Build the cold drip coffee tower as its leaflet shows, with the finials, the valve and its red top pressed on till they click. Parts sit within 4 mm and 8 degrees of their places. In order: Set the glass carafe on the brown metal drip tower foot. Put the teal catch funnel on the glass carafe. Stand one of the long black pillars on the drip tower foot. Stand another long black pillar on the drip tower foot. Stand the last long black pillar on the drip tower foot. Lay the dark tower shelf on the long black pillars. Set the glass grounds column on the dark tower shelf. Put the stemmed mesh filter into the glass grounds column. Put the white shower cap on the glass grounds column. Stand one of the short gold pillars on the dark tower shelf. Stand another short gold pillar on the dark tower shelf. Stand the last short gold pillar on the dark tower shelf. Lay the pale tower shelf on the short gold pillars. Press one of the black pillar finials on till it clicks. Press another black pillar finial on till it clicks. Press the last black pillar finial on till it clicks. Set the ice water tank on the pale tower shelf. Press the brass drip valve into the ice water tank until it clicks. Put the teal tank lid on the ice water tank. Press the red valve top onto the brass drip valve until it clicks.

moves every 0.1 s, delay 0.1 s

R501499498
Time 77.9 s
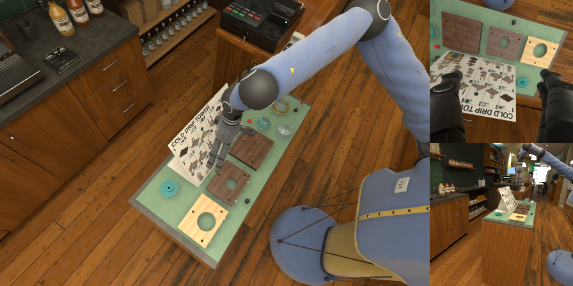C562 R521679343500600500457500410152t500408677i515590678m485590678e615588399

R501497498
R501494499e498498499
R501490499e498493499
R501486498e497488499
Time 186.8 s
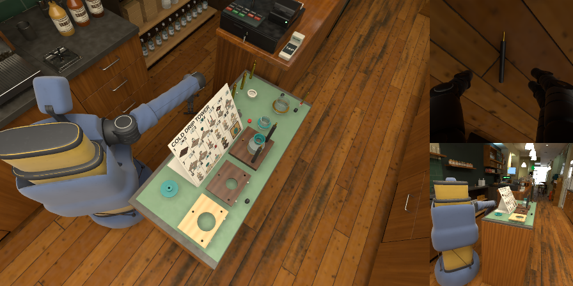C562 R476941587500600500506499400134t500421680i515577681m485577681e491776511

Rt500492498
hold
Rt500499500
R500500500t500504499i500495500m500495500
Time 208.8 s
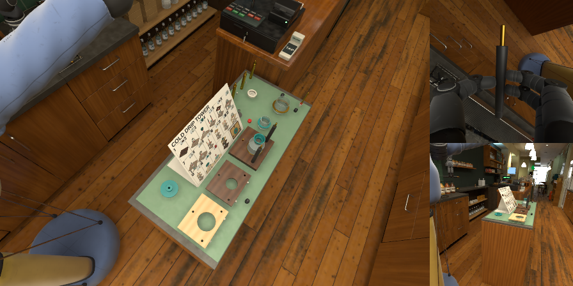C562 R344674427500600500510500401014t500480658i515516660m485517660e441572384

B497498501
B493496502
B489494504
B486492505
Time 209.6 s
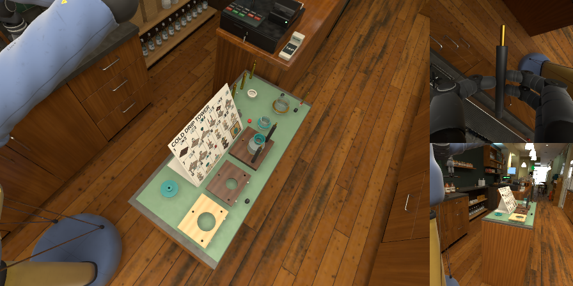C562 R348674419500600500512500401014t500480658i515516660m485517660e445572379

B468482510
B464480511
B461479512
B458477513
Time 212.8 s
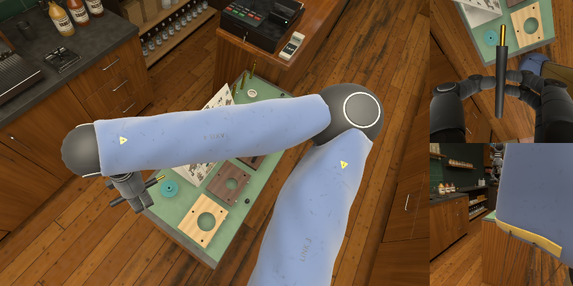C562 R454674296500600500552500414014t500480658i515516660m485517660e559572299

B455475514
B459477513
B462479512
B464481511
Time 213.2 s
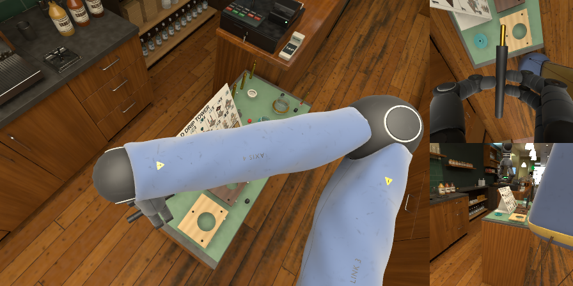C562 R468674286500600500556500417014t500480658i515516660m485517660e573572294

B467482510
B472484509
B474486508
B478488507
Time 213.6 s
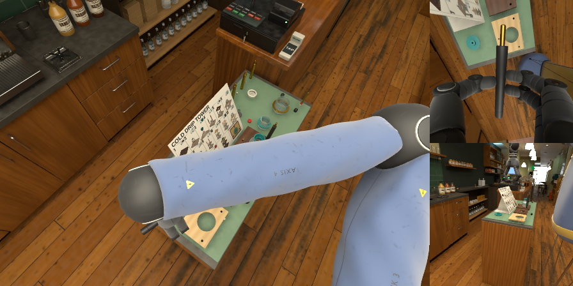C562 R478674279500600500558500419014t500480658i515516660m485517660e583572290

B481490506
B485492504
B489494503
B493496503
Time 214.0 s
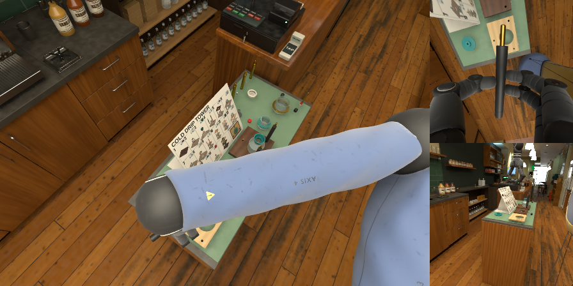C562 R484674275500600500560500420014t500480658i515516660m485517660e589572288

B496498501
B499499500
B500497501
B500495501
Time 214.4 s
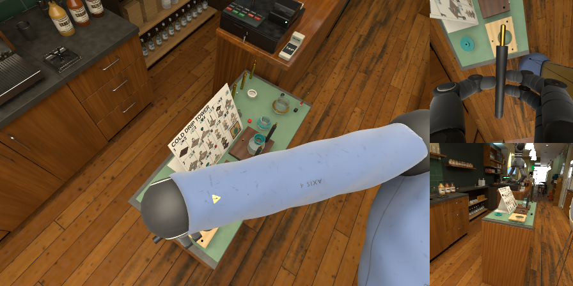C562 R486674274500600500560500420014t500480658i515516660m485517660e590572287

B499492501
B498489502
B498487503
B498484503
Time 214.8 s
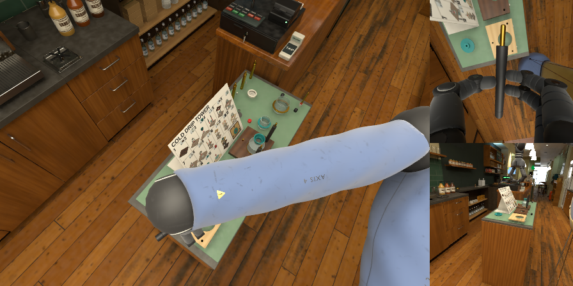C562 R487674275500600500560500420014t500480658i515516660m485517660e593572290

B498482503
B497479503
B496477503
B496475504
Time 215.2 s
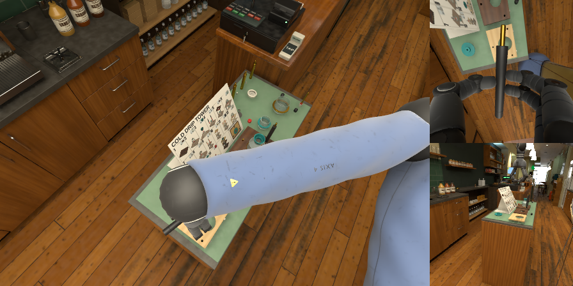C562 R493674280500600500561500421014t500480658i515516660m485517660e598572295

B496472505
B496470505
B495468505
B495466505
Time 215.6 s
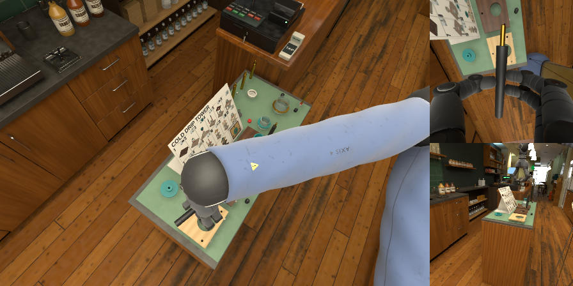C562 R501674287500600500562500422014t500480658i515516660m485517660e605572303

B495464506
B495463506
B494460507
B494459507
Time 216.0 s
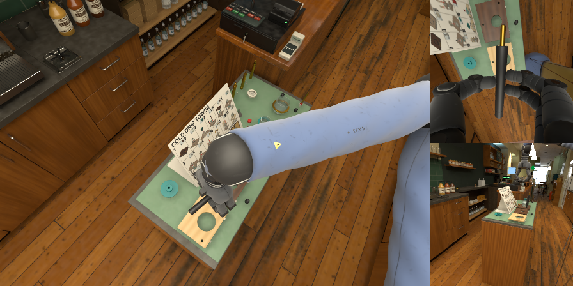C562 R511674296500600500564500423014t500480658i515516660m485517660e615572314

B494458507
B494456507
B494455507
B493455507
